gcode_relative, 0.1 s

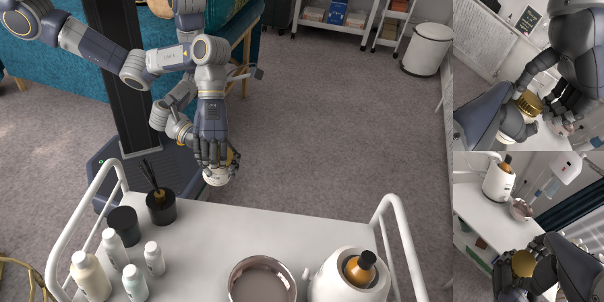R 525 138 734, -2 0 -100, 94 -34 -2, 51, tips 15 10 124, 22 77 126, 4 74 125, -12 72 122, -27 74 109. L 544 135 699, 96 -14 -25, -15 -99 -5, 39, tips 16 -20 123, 19 -73 123, 5 -76 125, -12 -79 121, -27 -83 109. Camera 1054 -61 1287, -67 28 -69, 37 93 1

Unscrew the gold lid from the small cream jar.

T1 G91 G1 X-0.1 Y-0.3 Z0.5 A-0.1 B0.0 C3.2 S0.0
T1 M100 (index) -0.9 1.8 0.1
T2 G91 G1 X0.0 Y0.0 Z0.0 A0.0 B0.0 C0.0 S20.7
T2 M100 (middle) 0.5 -1.2 1.6
T2 M100 (ring) -0.5 1.7 0.0
